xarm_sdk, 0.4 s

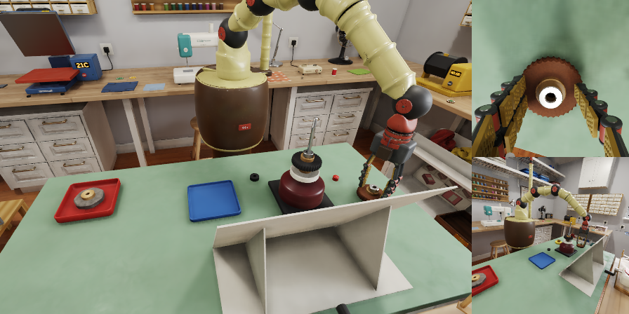R 758 217 38, 0 0 -100, -96 -28 0, 60. Base. Camera 1150 -380 547, -77 28 -57, 33 94 0
arm.set_servo_cartesian([758.3, 216.9, 38.2, -180.0, -0.2, -73.5])
arm.set_gripper_position(387)
base.move(0.0, 0.0, 0.0)

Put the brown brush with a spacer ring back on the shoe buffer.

arm.set_servo_cartesian([758.6, 217.0, 38.3, -180.0, -0.2, -73.5])
arm.set_gripper_position(168)
base.move(0.1, -0.2, 0.0)
